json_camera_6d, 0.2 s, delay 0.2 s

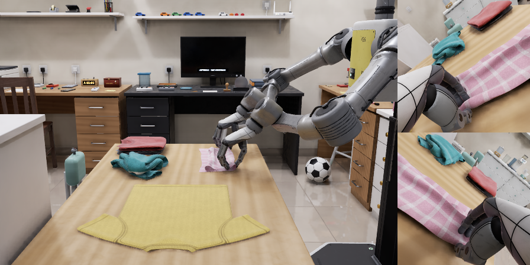R 118 58 1655, -3 97 24, -100 -2 -4, 20, tips 16 36 132, 24 71 134, 7 74 135, -11 72 131. L 123 115 1414, -3 97 23, 100 2 4, 15, tips 17 -40 131, 24 -70 134, 6 -73 134, -11 -72 131. Base. Camera 1222, 0 -97 -24
{"right": {"position": [0.118, 0.058, 1.655], "rotation": [0.035, 0.238, -0.971, -0.999, -0.023, -0.041], "gripper": 0.020, "thumb": [0.016, 0.036, 0.132], "index": [0.024, 0.071, 0.134], "middle": [0.007, 0.074, 0.135], "ring": [-0.011, 0.072, 0.131]}, "left": {"position": [0.123, 0.115, 1.414], "rotation": [-0.033, -0.236, 0.971, 0.999, 0.022, 0.039], "gripper": 0.015, "thumb": [0.017, -0.040, 0.131], "index": [0.024, -0.070, 0.134], "middle": [0.006, -0.073, 0.134], "ring": [-0.011, -0.072, 0.131]}, "base": [0.000, 0.000, 0.000]}

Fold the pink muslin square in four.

{"right": {"position": [0.124, 0.058, 1.655], "rotation": [0.035, 0.238, -0.971, -0.999, -0.022, -0.041], "gripper": 0.006, "thumb": [0.016, 0.044, 0.130], "index": [0.024, 0.065, 0.133], "middle": [0.007, 0.068, 0.133], "ring": [-0.011, 0.066, 0.131]}, "left": {"position": [0.129, 0.116, 1.414], "rotation": [-0.033, -0.235, 0.971, 0.999, 0.022, 0.040], "gripper": 0.005, "thumb": [0.016, -0.045, 0.131], "index": [0.024, -0.064, 0.133], "middle": [0.006, -0.067, 0.134], "ring": [-0.011, -0.066, 0.131]}, "base": [0.000, 0.000, 0.000]}
